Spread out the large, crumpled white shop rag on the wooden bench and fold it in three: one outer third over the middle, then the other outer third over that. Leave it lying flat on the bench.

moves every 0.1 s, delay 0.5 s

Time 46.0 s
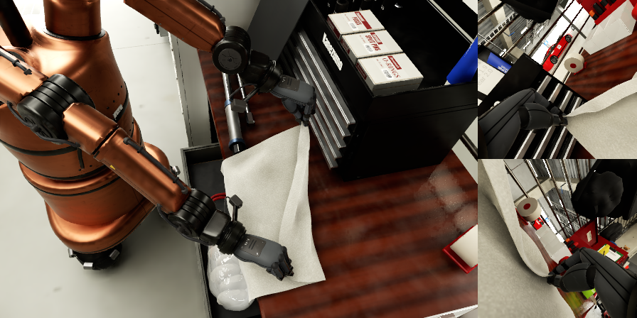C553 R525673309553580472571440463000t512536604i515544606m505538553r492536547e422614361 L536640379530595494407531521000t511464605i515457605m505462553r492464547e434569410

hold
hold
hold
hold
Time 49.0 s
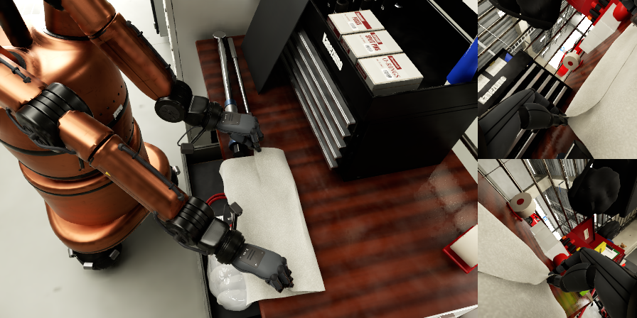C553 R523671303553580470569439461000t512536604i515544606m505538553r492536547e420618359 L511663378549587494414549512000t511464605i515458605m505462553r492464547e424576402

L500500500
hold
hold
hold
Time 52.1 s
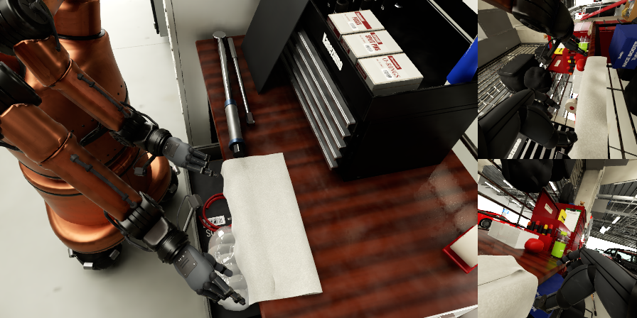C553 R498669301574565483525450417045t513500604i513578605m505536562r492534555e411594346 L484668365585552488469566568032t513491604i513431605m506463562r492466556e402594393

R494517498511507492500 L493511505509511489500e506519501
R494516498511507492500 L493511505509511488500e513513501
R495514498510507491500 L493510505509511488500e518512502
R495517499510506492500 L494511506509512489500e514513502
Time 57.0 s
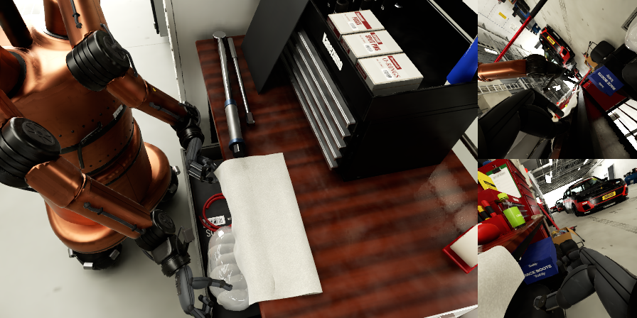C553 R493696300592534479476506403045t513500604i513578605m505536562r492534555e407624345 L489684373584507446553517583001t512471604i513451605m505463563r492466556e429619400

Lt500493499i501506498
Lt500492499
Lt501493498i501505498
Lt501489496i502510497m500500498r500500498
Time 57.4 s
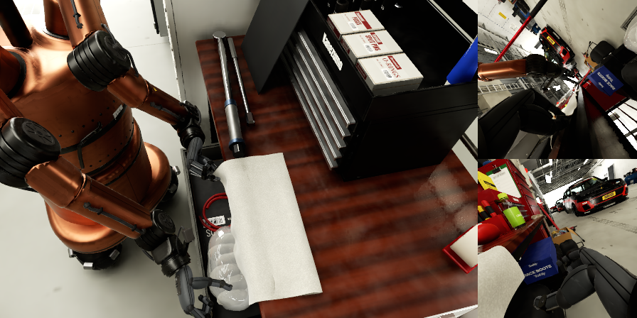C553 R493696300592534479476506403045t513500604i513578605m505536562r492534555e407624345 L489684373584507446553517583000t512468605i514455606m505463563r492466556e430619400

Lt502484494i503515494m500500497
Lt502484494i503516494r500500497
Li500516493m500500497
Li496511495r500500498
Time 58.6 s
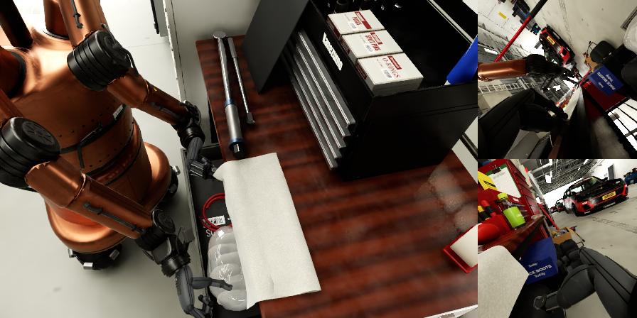C553 R493696300592534479476506403045t513500604i513578605m505536562r492534555e407624345 L489684373584507446552517583000t506460603i515459605m505463556r492466550e430619400

Lr500499499
hold
Lm500500499r500499499
hold
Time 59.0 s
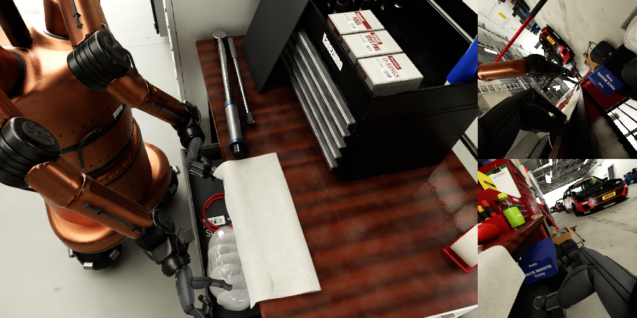C553 R493696300592534479476506403045t513500604i513578605m505536562r492534555e407624345 L489684373584507446553517583000t506460603i515459605m505463555r492465548e430619400

hold
hold
hold
hold
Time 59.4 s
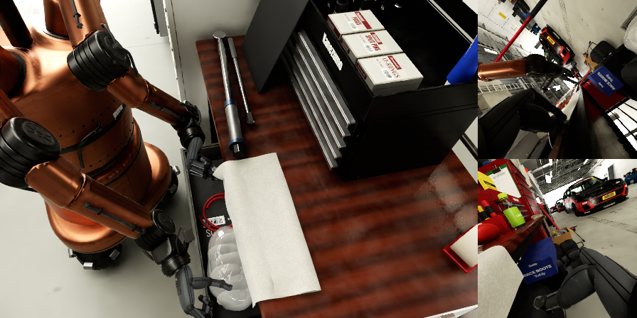C553 R493696300592534479476506403045t513500604i513578605m505536562r492534555e407624345 L489684373584507446553517583000t506460603i515459605m505462554r492464547e430619400

hold
hold
hold
L499499500497498503500
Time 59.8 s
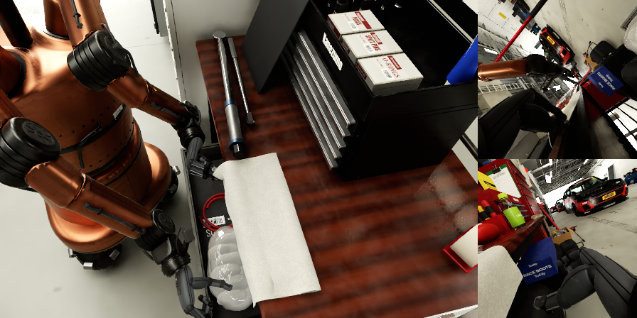C553 R493696300592534479476506403045t513500604i513578605m505536562r492534555e407624345 L489684373584507446553517583000t506460603i515459605m505462553r492463547e430619400

L498498500494497506500
L497498499491496509500
L496497498489494511500
L496497498488494511500
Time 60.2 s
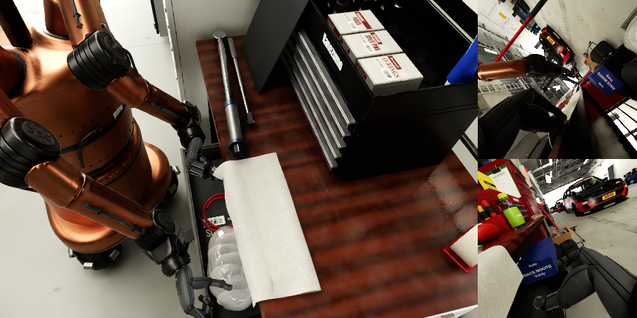C553 R493696300592534479476506403045t513500604i513578605m505536562r492534555e407624345 L489684373584507446553517583000t506460603i515459605m505462553r492463547e430619400

L496497499488494511500
L497497499488494511500
L497497499488494511500
L497495499488495511500
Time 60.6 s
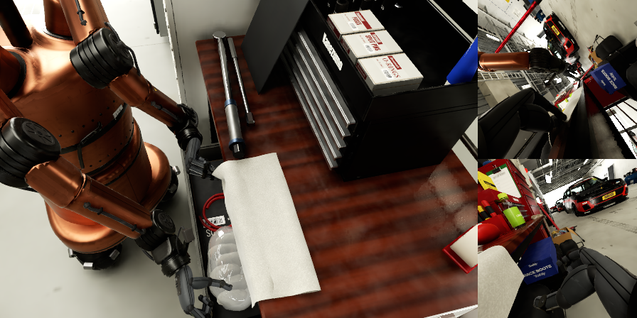C553 R493696300592534479476506403045t513500604i513578605m505536562r492534555e407624345 L488683373586512450544534584000t506460603i515459605m505462553r492463547e432616401

L497494498488495511500
L497493499488494512500
L497492499488494512500
L497492499488494511500
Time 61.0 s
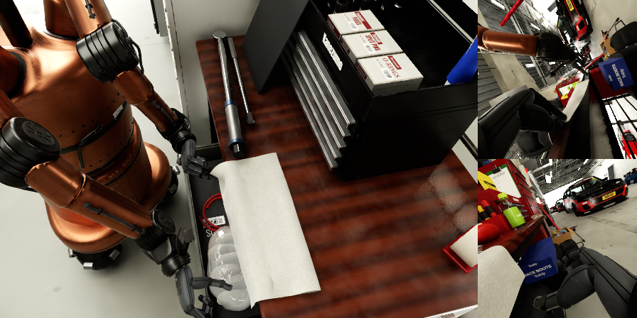C553 R493696300592534479476506403045t513500604i513578605m505536562r492534555e407624345 L487682372588518456528555579000t506460603i515459605m505462553r492463547e436614402

L498492500488494511500
L498492499488495511500
L498492499488495511500
L498492499488494511500
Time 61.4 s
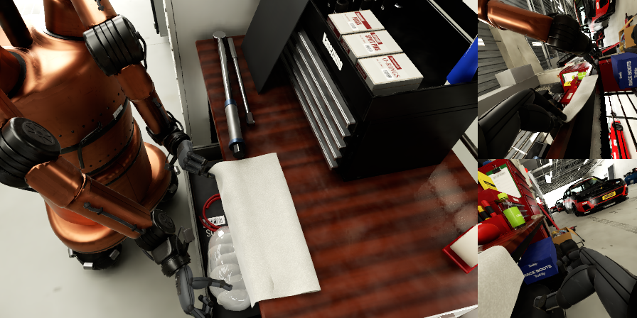C553 R493696300592534479476506403045t513500604i513578605m505536562r492534555e407624345 L486679372587526459511572569000t506460603i515459605m505462553r492463547e440610404

L497492500489494511500
L498493500490495509500
L499495500492496507500
L499497500496498504500
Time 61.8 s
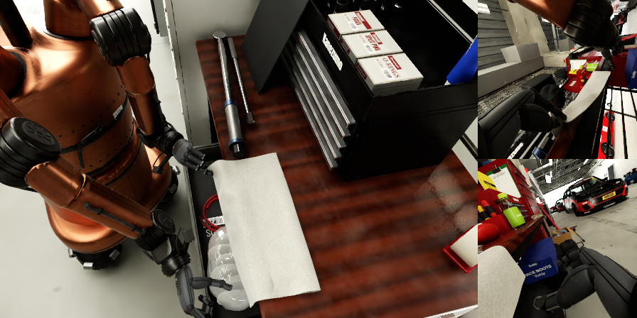C553 R493696300592534479476506403045t513500604i513578605m505536562r492534555e407624345 L485676371585535461489584553000t506460603i515459605m505462553r492463547e443607406

hold
hold
hold
hold
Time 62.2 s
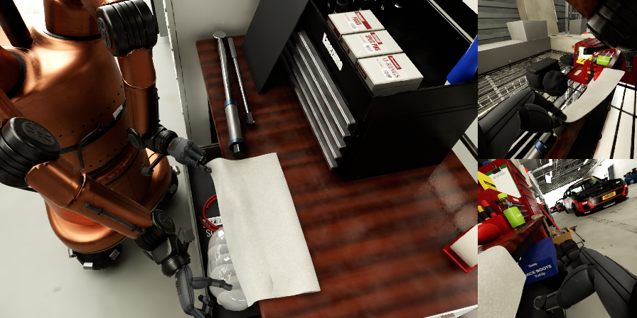C553 R493696300592534479476506403045t513500604i513578605m505536562r492534555e407624345 L484674372583540462476588540000t506460603i515459605m505462553r492463547e447603408

hold
hold
hold
hold
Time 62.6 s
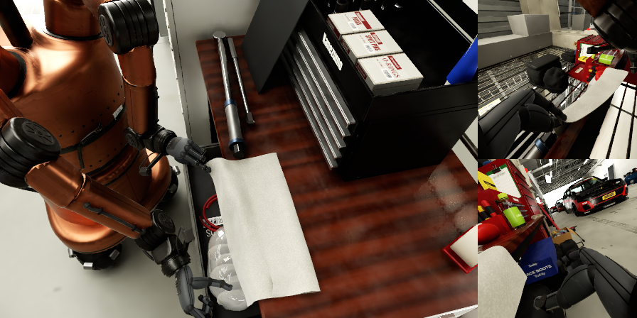C553 R493696300592534479476506403045t513500604i513578605m505536562r492534555e407624345 L484674371583541462475588540000t506460603i515459605m505462553r492463547e447603408

R501502501504501497500
R502506501508502494500
R503508502512503492500
R505509503514504490500
R509508503514504490500
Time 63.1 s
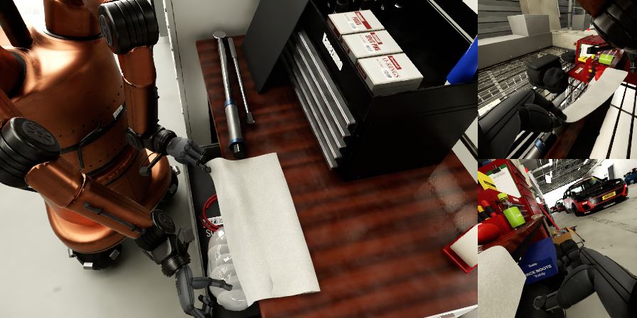C553 R493696300592534479476506403045t513500604i513578605m505536562r492534555e407624345 L484674371583541462475588540000t506460603i515459605m505462553r492463547e447603408

R513507503513503491500t500501500i500499500
R516506504512503491500
R518505505512503491500
R518503504511503492500
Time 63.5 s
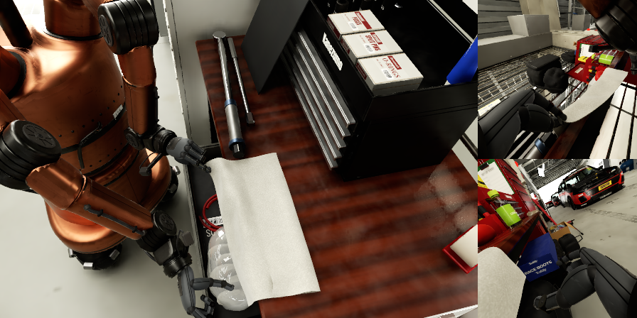C553 R495699300594526480473525407045t513500604i513578605m505536562r492534555e406628346 L484674371583541462475588540000t506460603i515459605m505462553r492463547e447603408

R515502504509503494500
R508498502505501497500
R501493500500500499500t500501500
R495489497494499501500
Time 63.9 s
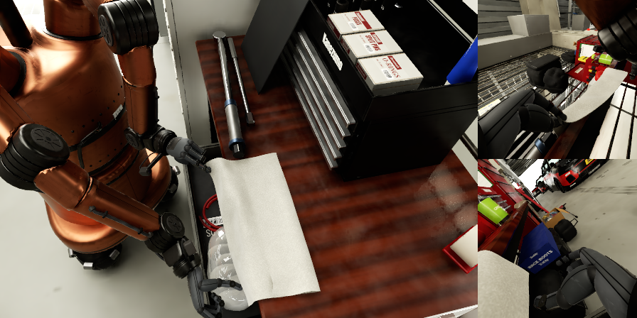C553 R501701302596518480474544414044t513501604i513577605m505536562r492534555e409635352 L484674371583541462475588540000t506460603i515459605m505462553r492463547e447603408

R491486496490498503500i500499500
R489485495489498503500
R488485494488498503500t500501500
R490485496487498504500
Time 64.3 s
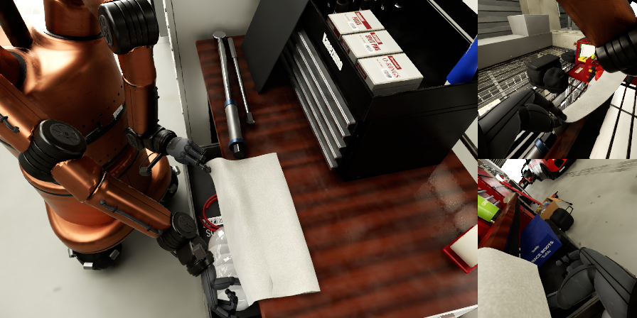C553 R506701303597513478475554420043t513501604i513577605m505536562r492534555e411637356 L484674372583541462475588540000t506460603i515459605m505462553r492463547e447603408

R492485496486498505500t500502500i500498500
R494487497484498505500i500499500
R496488497483497505500t500502500i500498500
R497489498483497505500
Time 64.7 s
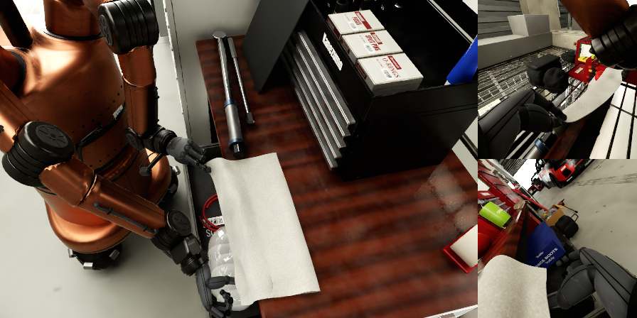C553 R502695301597513479475541412042t513502604i513577605m505536562r492534555e408630348 L484674371583541462475588540000t506460603i515459605m505462553r492463547e447603408

R497488498483497505500i500498500
R497488499483497505500t500501500
R497489499482497504500i500498500
R497490500482497505500t500502500i500499500
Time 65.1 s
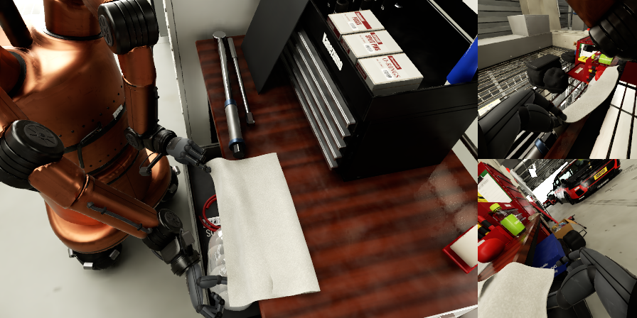C553 R499690299596516479476518405040t513503604i513575605m505536562r492534555e408626346 L484674371583541462475588540000t506460603i515459605m505462553r492463547e447603408

R497490500483498505500t500501500i500499500
R498489501483498505500t500505500i500494500m500500499
R499491502483497505500i500496500m500501500
R500491503482497505500t500505500i500495500
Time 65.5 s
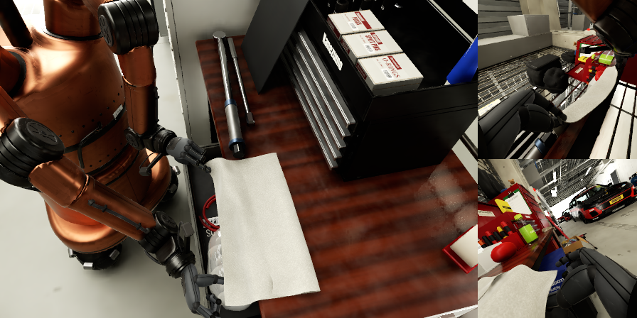C553 R497684298596518479481488403037t513505604i513573605m505536562r492534555e408625346 L484674371583541462475588540000t506460603i515459605m505462553r492463547e447603408

R500492503482497505500i500498500
R500492503482497505500t500503500i500496500
R500492503482497505500t500503500i500498500
R500493504482497505500t500504500i500496500m500499500
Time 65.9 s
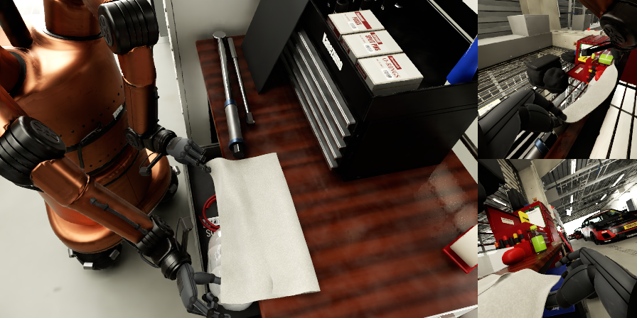C553 R496680299595521478486464408033t513508604i513569605m505536562r492534555e409625347 L484674371583541462475588540000t506460603i515459605m505462553r492463547e447603408

R500493504483497505500i500498500
R499494503483497505500t500503500i500496500
R499494503482497505500t500503500i500498500
R499495504482497505500t500503500i500497500
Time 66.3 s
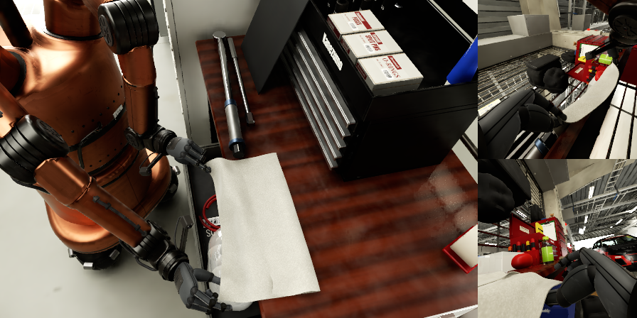C553 R496677300595522476494440420027t513512604i513566605m505537562r492534555e410626348 L484674371583541462475588540000t506460603i515459605m505462553r492463547e447603408

R499495503483497505500i500499500
R499497502487498504500t500503500i500496500
R500498502492499502500t500499500i500501500
R500499501496500501500t499500500i500501500
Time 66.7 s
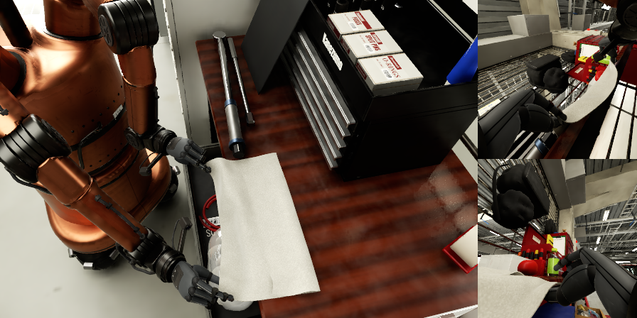C553 R496675301594524475504421439021t513516604i513562605m505536562r492534555e410627349 L484674371583541462475588540000t506460603i515459605m505462553r492463547e447603408

hold
hold
hold
hold
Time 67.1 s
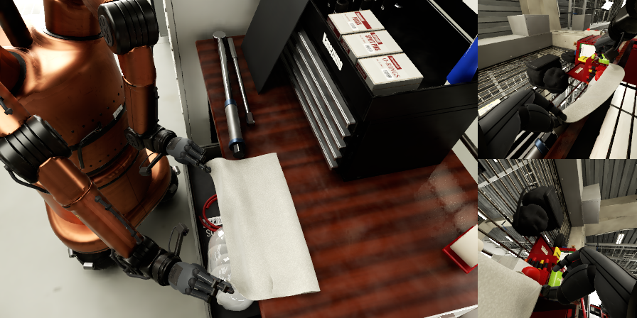C553 R496673302593524473511410459017t513518604i513559605m505536562r492534555e410627349 L484674371583541462475588540000t506460603i515459605m505462553r492463547e447603408

hold
hold
hold
hold
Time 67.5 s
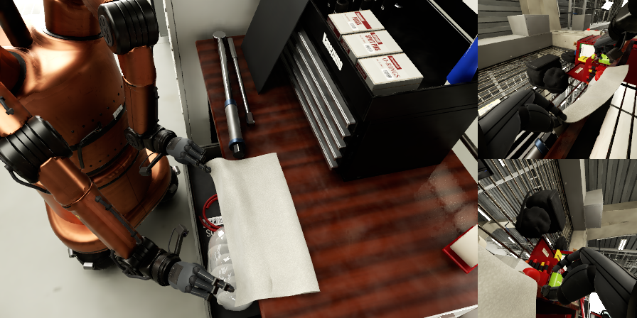C553 R496673302593524472512409461018t512518604i513561605m505536562r492534555e410627349 L484674371583541462475588540000t506460603i515459605m505462553r492463547e447603408

hold
hold
hold
hold
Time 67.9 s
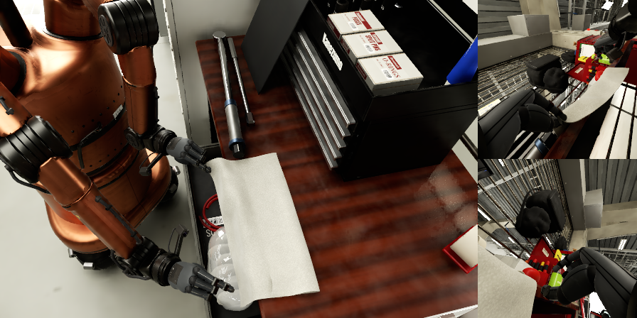C553 R496673302593524472512409461018t512518604i513561605m505536562r492534555e410627349 L484674371583541462475588540000t506460603i515459605m505462553r492463547e447603408

hold
hold
hold
hold
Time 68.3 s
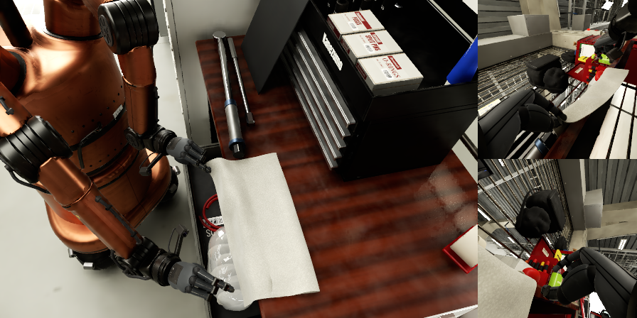C553 R496673302593524472512409461018t512518604i513561605m505536562r492534555e410627349 L484674371583541462475588540000t506460603i515459605m505462553r492463547e447603408

hold
hold
hold
hold
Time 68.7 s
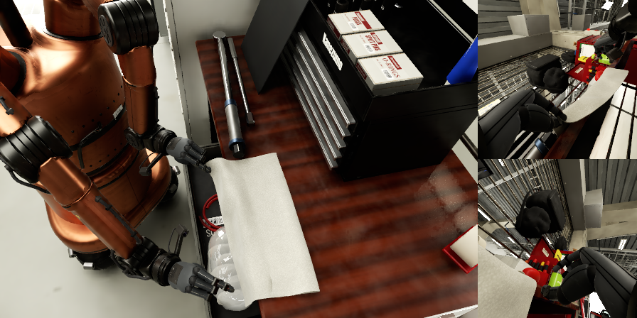C553 R496673302593524472512409461018t512518604i513561605m505536562r492534555e410627349 L484674371583541462475588540000t506460603i515459605m505462553r492463547e447603408

hold
hold
R500502500505500499500t501499500i500501500
R499505500510501498500t501497500i500503500
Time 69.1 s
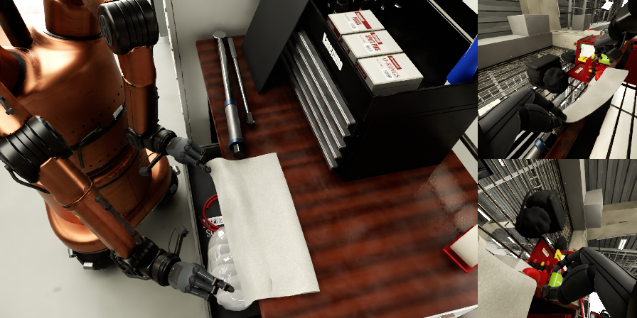C553 R496673302593524472512409461018t512518604i513561605m505536562r492534555e410627349 L484674371583541462475588540000t506460603i515459605m505462553r492463547e447603408

R499508500514502496500
R499510499516502496500t500496500i500504500
R498512499517502496500
R498512498517503495500t500496500i500503500
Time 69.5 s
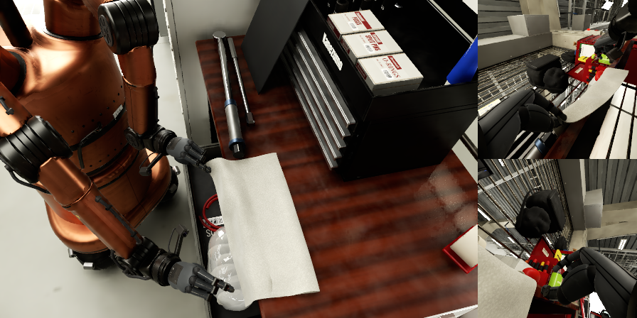C553 R496673302593524472512409460018t512518604i513561605m505536562r492534555e410627349 L484674371583541462475588540000t506460603i515459605m505462553r492463547e447603408

R498512499517502495500
R498512499518502496500t500496500i500503500
R498513499518502496500
R498513499517502495500t500497500i500504500
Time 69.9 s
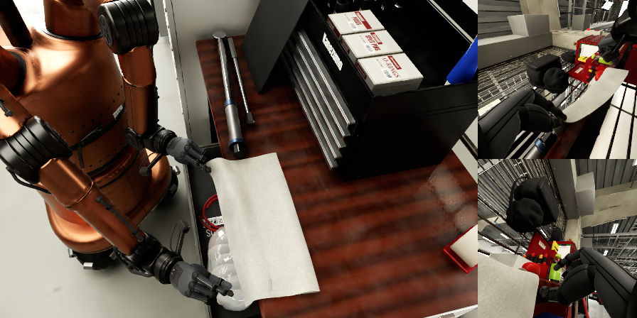C553 R496677302594525475506420441024t513514604i513565605m505536562r492534555e410628349 L484674371583541462475588540000t506460603i515459605m505462553r492463547e447603408

R498514499517503495500
R499514499518503496500t500496500i500504500
R499514500518502496500t500497500
R498515500517502496500t500496500i500503500
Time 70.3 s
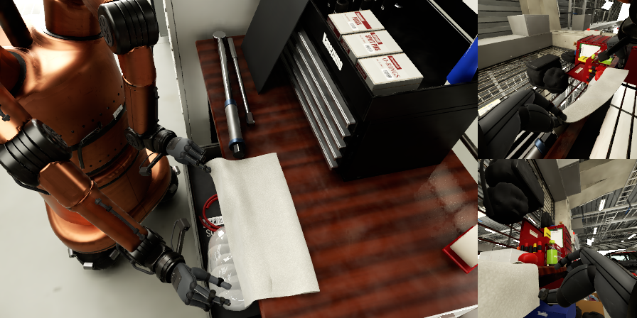C553 R495683302595524478498438421029t513510604i513568605m505536562r492534555e409630349 L484674371583541462475588540000t506460603i515459605m505462553r492463547e447603408

R498516500517502496500
R498515500517502495500t500497500i500503500
R501513502517502495500
R505510503517502496500t500497500i500503500
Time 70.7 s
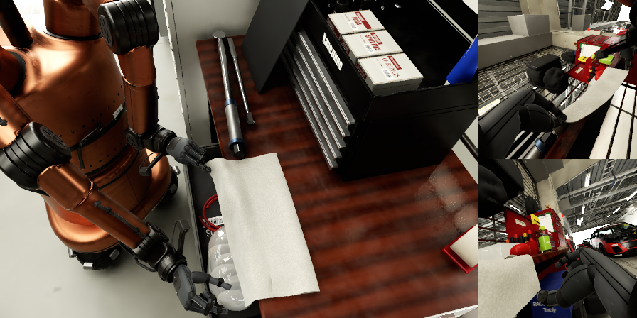C553 R494689301596522481491462408035t512507604i513572605m505536562r492534555e408632349 L484674371583541462475588540000t506460603i515459605m505462553r492463547e447603408

R509507503516502496500t500498500
R513505504515502496500
R517505504514502497500
R519504504513502497500
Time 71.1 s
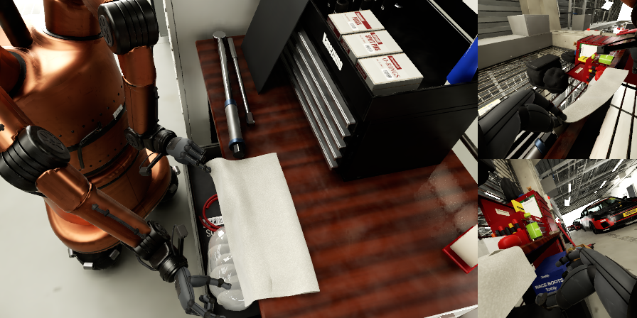C553 R494696301597520483486488402040t512503604i513575605m505536562r492534555e407634349 L484674371583541462475588540000t506460603i515459605m505462553r492463547e447603408

R519503504512502497500
R516501503510501498500
R510498502506501499500
R503496501
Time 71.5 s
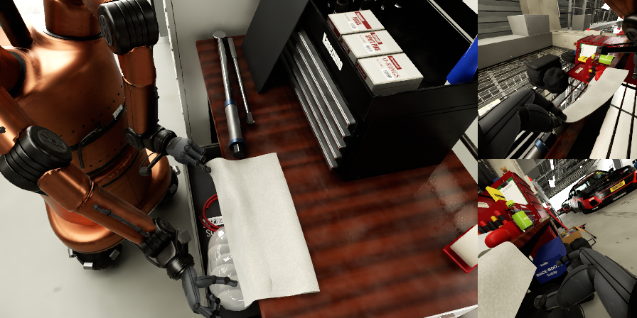C553 R498699303597517485482513402043t512501604i513577605m505536562r492534555e408636352 L484674371583541462475588540000t506460603i515459605m505462553r492463547e447603408

R500496500501500500500
hold
R500499500
hold
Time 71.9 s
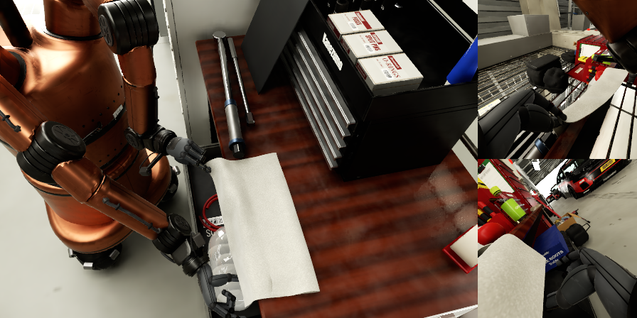C553 R506700304598516485481530406043t512501604i513577605m505536562r492534555e411640358 L484674371583541462475588540000t506460603i515459605m505462553r492463547e447603408

hold
hold
hold
R497497499498500499500
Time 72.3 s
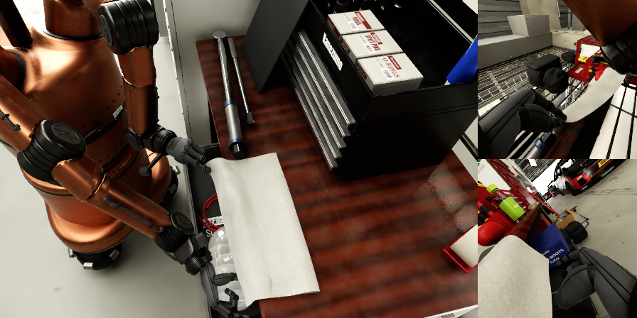C553 R506699304598516485481531407043t512501604i513577605m505536562r492534555e411638357 L484674371583541462475588540000t506460603i515459605m505462553r492463547e447603408

R495495498497500498500
R493493497496500497500
R492492498495499497500
R492491498495499497500
R492490497496500497500
R493490497496500497500
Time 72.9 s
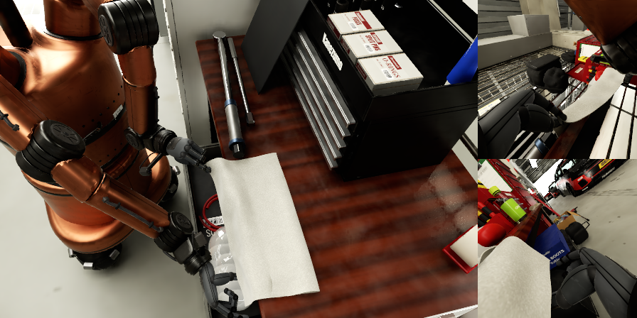C553 R505698304598514485481529406043t512501604i513577605m505536562r492534555e410637356 L484674371583541462475588540000t506460603i515459605m505462553r492463547e447603408

R495490498495499496500
R496492498496499497500
R496493498497500498500
hold
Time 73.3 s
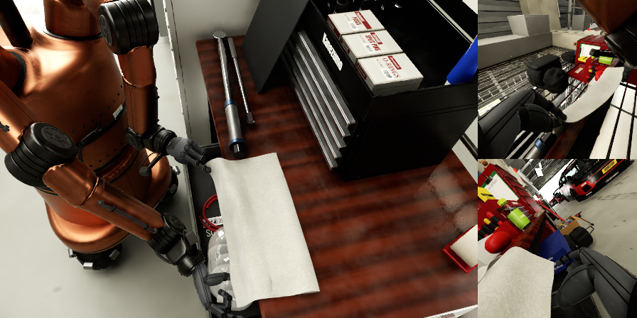C553 R501693302598508484483522404043t512501604i513577605m505536562r492534555e408634351 L484674371583541462475588540000t506460603i515459605m505462553r492463547e447603408

hold
hold
hold
R499497499496501501500i500501500
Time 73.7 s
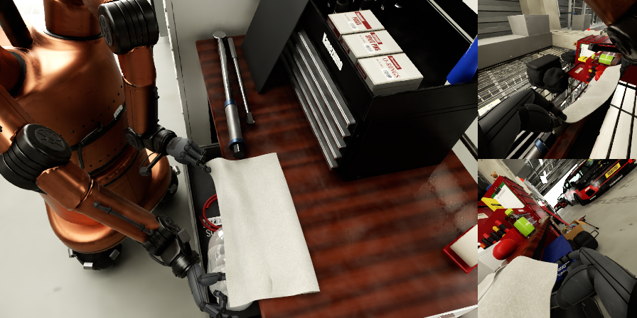C553 R500690302599504485484518403043t512501604i513577605m505536562r492534555e407633349 L484674371583541462475588540000t506460603i515459605m505462553r492463547e447603408

R498494498492502502500t500498500i500502500
R497492498489503502500
R496491498487504502500t500498500i500502500
R496490497486504503500
R497489497486504503500t500498500i500502500
R497489498486504503500
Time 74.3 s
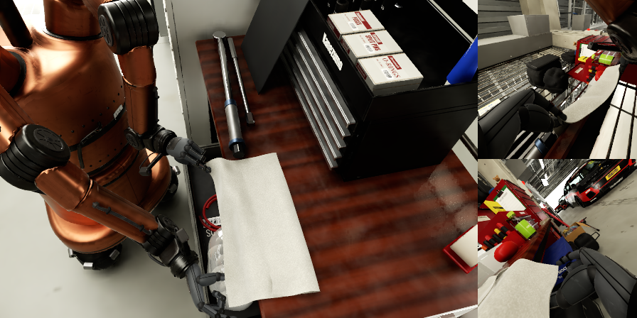C553 R499689301599504484483513402044t512501604i513578605m505536562r492534555e408633349 L484674371583541462475588540000t506460603i515459605m505462553r492463547e447603408

R497490499485503503500t501500500i500499500
R498491500485502504500t500501500i500499500
R500491501485501505500t500502500i500499500
R500490502485501505500i500499500
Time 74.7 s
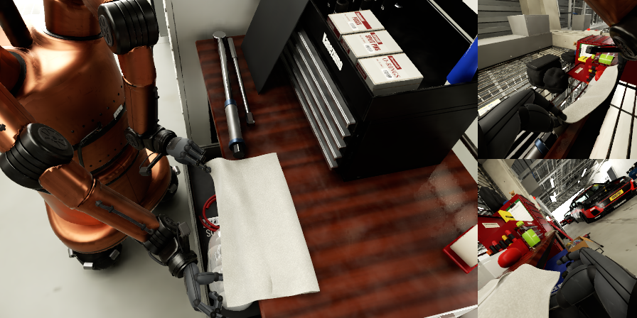C553 R498685300597505477478493403047t512498604i513580605m505536562r492534555e409634351 L484674371583541462475588540000t506460603i515459605m505462553r492463547e447603408

R500491503485500505500t500502500
R500492502485500506500t500506501i500494501m500500499r500500499
R500492502485501506500t500503500i500497500m500501500r500499500
R500493503485500506500t500504500i500496500r500500499
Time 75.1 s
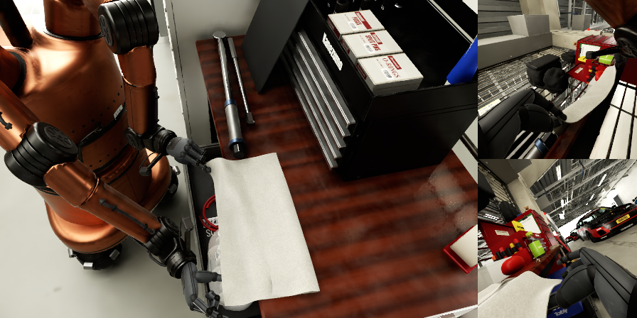C553 R497681299596505472476467409047t513498604i513580605m505536562r492534555e409635353 L484674371583541462475588540000t506460603i515459605m505462553r492463547e447603408

R501493503484500506500t500500499i500500499r500500501
R501494502485500505500t500504500i500497500r500501500
R500495503488500504500t500499500i500501500r500500501
R500496502493500503500
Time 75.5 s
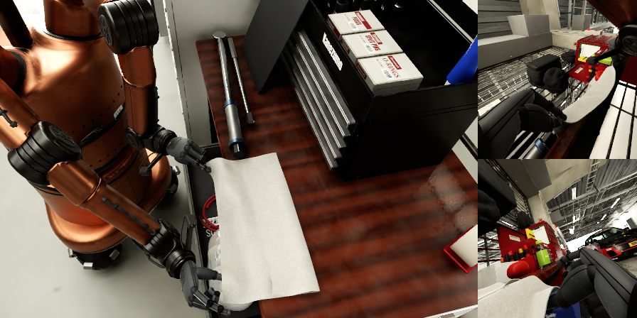C553 R497677300595507470479445419041t513503605i513576606m505536562r492534555e410636354 L484674371583541462475588540000t506460603i515459605m505462553r492463547e447603408

R500498501497500501500
R500499500
hold
hold
